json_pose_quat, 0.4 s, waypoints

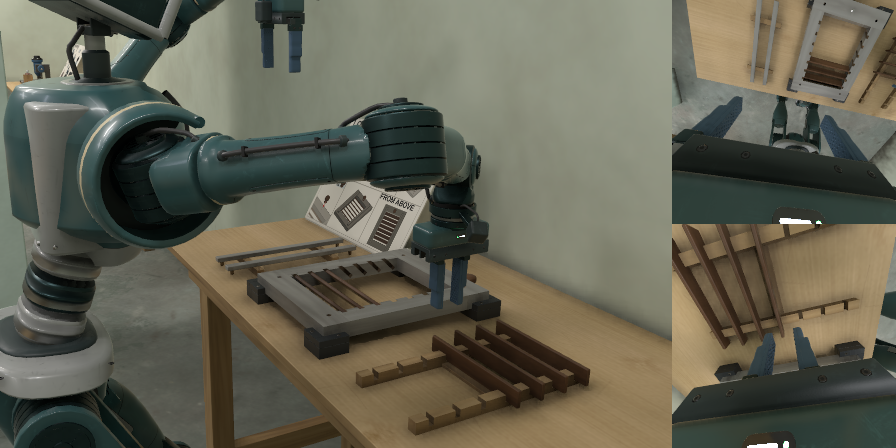R 473 -266 919, 0 1 -100, -100 0 0, 27. L 404 189 1242, 0 0 -100, 0 -100 0, 110. Base. Camera -176 -1083 1344, 46 84 -29, 88 -48 1
{"right": {"position": [0.473, -0.266, 0.919], "rotation": [0.004, -0.708, 0.706, 0.002], "gripper": 0.027}, "left": {"position": [0.404, 0.189, 1.242], "rotation": [0.000, 1.000, 0.000, 0.000], "gripper": 0.110}, "base": [0.000, 0.000, 0.000]}

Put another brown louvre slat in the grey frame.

{"right": {"position": [0.486, -0.319, 0.868], "rotation": [0.001, -0.709, 0.706, 0.001]}}
